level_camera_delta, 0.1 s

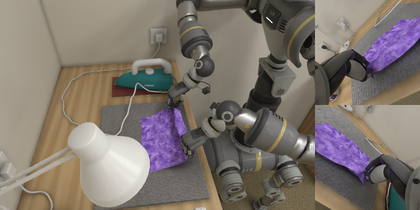R 77 659 686, 0 100 0, -99 0 -13, 0, tips 15 44 100, 17 54 105, 3 43 104, -11 45 102, -24 47 92. L 113 663 482, 0 100 0, 99 0 17, 0, tips 17 -34 102, 18 -45 104, 4 -34 103, -11 -38 102, -23 -40 92. Camera 1633, 1 69 73, 100 -1 0

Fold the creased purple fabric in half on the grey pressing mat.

R507496501500500500500t501513492i500489497m501496498r500500500l500500500 L507495500500500500500t499484492i499510496m500503498r500500500l500499500
